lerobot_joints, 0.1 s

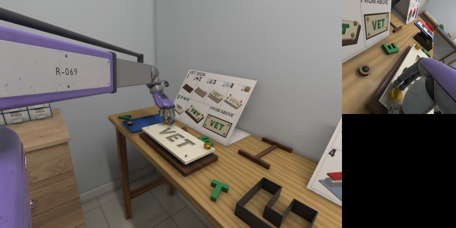R joints -40 82 286 -29 -104 126, 653 374 66, 0 0 -100, 3 -100 0, 31, tips 15 24 122, 23 70 123, 6 70 123, -8 31 78, -18 32 70. Torso joints 701. Base. Camera 186 -230 391, 59 73 -36, 78 -62 2
{"j1.pos": -39.6, "j2.pos": 81.5, "j3.pos": 286.1, "j4.pos": -29.4, "j5.pos": -104.5, "j6.pos": 126.3, "grip.pos": 33, "thumb_x.pos": 14.9, "thumb_y.pos": 24.2, "thumb_z.pos": 121.9, "index_x.pos": 23.4, "index_y.pos": 70.1, "index_z.pos": 122.8, "middle_x.pos": 6.1, "middle_y.pos": 70.3, "middle_z.pos": 123.1, "ring_x.pos": -8.5, "ring_y.pos": 31.3, "ring_z.pos": 78.4, "little_x.pos": -18.1, "little_y.pos": 31.9, "little_z.pos": 70.3, "t1.pos": 700.5, "forward.pos": 0.0, "left.pos": 0.0, "turn_left.pos": 0.0}

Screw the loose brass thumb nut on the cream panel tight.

{"j1.pos": -40.7, "j2.pos": 81.1, "j3.pos": 248.8, "j4.pos": -34.7, "j5.pos": -94.0, "j6.pos": 111.1, "grip.pos": 33, "thumb_x.pos": 15.0, "thumb_y.pos": 23.7, "thumb_z.pos": 122.4, "index_x.pos": 23.4, "index_y.pos": 70.0, "index_z.pos": 122.8, "middle_x.pos": 6.0, "middle_y.pos": 70.6, "middle_z.pos": 122.6, "ring_x.pos": -8.5, "ring_y.pos": 31.2, "ring_z.pos": 78.0, "little_x.pos": -17.9, "little_y.pos": 32.0, "little_z.pos": 70.7, "t1.pos": 700.5, "forward.pos": 0.0, "left.pos": 0.0, "turn_left.pos": 0.0}
